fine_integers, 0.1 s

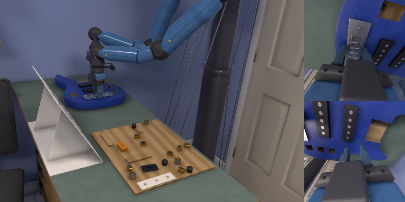R 489 -313 111, 0 0 -100, 53 -85 0, 34. L 514 -112 62, 0 0 -100, 17 -98 0, 50. Base. Camera 795 1295 652, -35 -85 -40, -93 36 7
48946,-31269,11078,30196,8652,-11,3430,51412,-11208,6180,31275,2720,-2,4952,0,0,0

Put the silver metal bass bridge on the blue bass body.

48930,-31268,11087,30187,8641,4,3430,51432,-11217,6046,31276,2729,9,3580,3,-9,-2
